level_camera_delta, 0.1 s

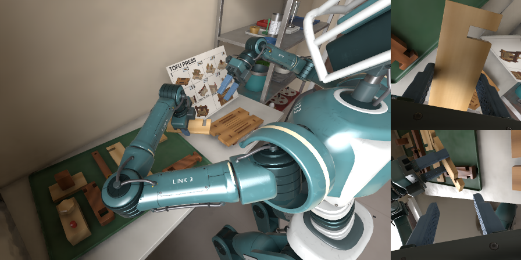R 121 388 673, -53 71 -47, 53 71 47, 50. L -10 495 614, 23 88 42, 13 -45 88, 59. Base. Camera 1448, 2 64 76, 100 -3 0

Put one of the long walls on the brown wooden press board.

R500500500500500500500 L511491505508513499490 B500500500
